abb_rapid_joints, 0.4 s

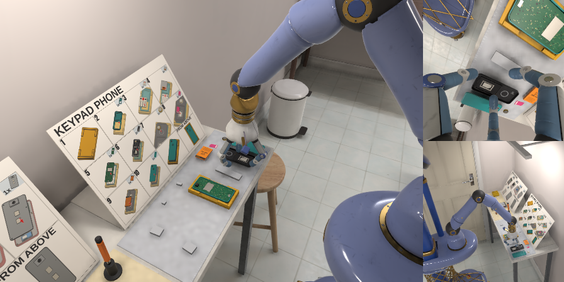R joints 4 37 -9 106 10 37 -19, 504 -90 843, 0 1 -100, 100 -1 0, 61, tips 0 -39 140, 33 19 140, -34 20 140. Torso joints 524. Base. Camera 264 512 1467, 37 -66 -65, -88 -48 -1
MoveAbsJ [4.2,37.1,-9.5,106.5,10.0,37.4,-19.0], vmax, fine, tool0;
g_MoveTo 61.5;
Set_thumb [0.0,-38.6,140.3];
Set_index [33.5,19.1,140.3];
Set_middle [-33.7,19.7,139.8];
Set_torso [523.9];
Set_base [0.0,0.0,0.0];

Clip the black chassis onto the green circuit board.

MoveAbsJ [8.2,39.0,-9.1,105.6,10.1,36.4,-22.7], vmax, fine, tool0;
g_MoveTo 61.4;
Set_thumb [0.0,-38.8,139.6];
Set_index [34.0,19.6,139.9];
Set_middle [-33.6,19.7,139.9];
Set_base [0.0,0.2,0.0];
